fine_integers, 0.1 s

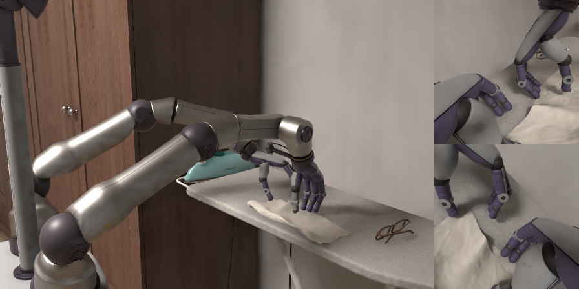R 699 -164 903, -20 -9 -97, 90 37 -22, 46, tips 17 21 137, 25 83 138, 6 83 138, -15 83 134. L 712 -46 904, 0 -43 -91, -84 49 -23, 54, tips 17 -17 137, 26 -87 138, 5 -87 138, -15 -88 134. Camera -211 -1342 1488, 46 85 -26, 88 -48 -1
69944,-16409,90289,-16696,-25016,2863,4561,1651,2058,13664,2532,8259,13790,550,8280,13785,-1465,8293,13385,71166,-4582,90424,13852,-25227,5638,5375,1706,-1693,13718,2573,-8694,13798,550,-8742,13795,-1510,-8804,13421

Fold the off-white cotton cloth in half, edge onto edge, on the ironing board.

69798,-16464,89770,-16632,-24920,3000,4700,1665,2043,13666,2526,8406,13835,550,8382,13884,-1468,8232,13385,71282,-4398,89709,13781,-25350,5667,6072,674,-1069,13671,2553,-8681,13801,550,-8673,13793,-1487,-8755,13425
